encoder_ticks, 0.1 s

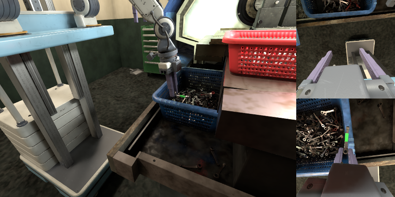R joints -26 66 74 1 30 41, 794 63 837, 15 8 -98, -27 -96 -12, 15. L joints 14 1 130 0 49 -14, 554 254 1102, 0 0 -100, 0 -100 0, 80. Torso joints 780. Camera 943 -434 1113, -41 76 -51, 89 45 -5
1756,2804,2889,2055,2385,2516,15,2209,2054,3530,2048,2608,1887,80,780

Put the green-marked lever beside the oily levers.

1704,2852,2836,2036,2365,2583,0,2208,2054,3530,2048,2608,1887,80,780
